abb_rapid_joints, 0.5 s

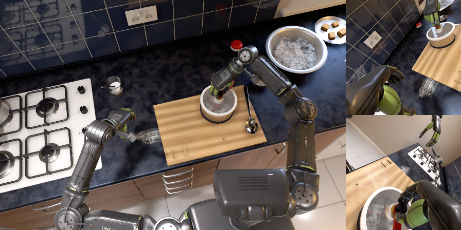R joints 91 29 -75 58 118 -89 -67, 559 -134 161, 0 1 -100, -16 99 1, 22, tips 15 27 125, 24 63 126, 6 65 126, -10 40 66, -22 39 60. L joints 91 70 -62 108 95 -79 10, 462 284 239, 0 -5 -100, -86 51 -3, 73, tips 15 -2 125, 21 -90 125, 4 -91 125, -13 -91 121, -28 -90 109. Torso joints 385. Base. Camera -39 186 1263, 44 -7 -89, -25 -97 -4
T_ROB_R: MoveAbsJ [90.8,29.3,-75.3,58.5,117.7,-88.9,-66.8], vmax, fine, tool0;
T_ROB_R: g_MoveTo 22.1;
T_ROB_R: Set_thumb [15.4,26.9,125.1];
T_ROB_R: Set_index [23.7,63.1,126.0];
T_ROB_R: Set_middle [6.1,64.9,126.4];
T_ROB_R: Set_ring [-9.8,39.8,65.7];
T_ROB_R: Set_little [-21.5,39.2,59.6];
T_ROB_L: MoveAbsJ [91.4,69.8,-62.4,108.0,95.3,-78.8,10.2], vmax, fine, tool0;
T_ROB_L: g_MoveTo 73.0;
T_ROB_L: Set_thumb [14.8,-2.5,124.6];
T_ROB_L: Set_index [21.2,-90.4,125.2];
T_ROB_L: Set_middle [4.1,-90.5,125.2];
T_ROB_L: Set_ring [-12.6,-91.3,121.4];
T_ROB_L: Set_little [-27.6,-90.0,108.5];
Set_torso [384.9];
Set_base [0.0,0.0,0.0];

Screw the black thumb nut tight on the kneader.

T_ROB_R: MoveAbsJ [90.9,29.2,-75.5,58.5,117.5,-88.8,-66.5], vmax, fine, tool0;
T_ROB_R: g_MoveTo 6.3;
T_ROB_R: Set_thumb [15.9,36.4,121.5];
T_ROB_R: Set_index [22.6,60.4,123.9];
T_ROB_R: Set_middle [6.1,61.2,123.1];
T_ROB_R: Set_ring [-9.8,40.1,60.8];
T_ROB_R: Set_little [-20.2,39.8,55.3];
T_ROB_L: g_MoveTo 72.8;
T_ROB_L: Set_thumb [15.3,-2.6,123.9];
T_ROB_L: Set_index [21.1,-90.5,125.1];
T_ROB_L: Set_middle [4.1,-90.3,125.2];
T_ROB_L: Set_ring [-12.5,-91.2,121.2];
T_ROB_L: Set_little [-27.6,-90.2,108.5];
Set_base [0.0,0.2,0.0];
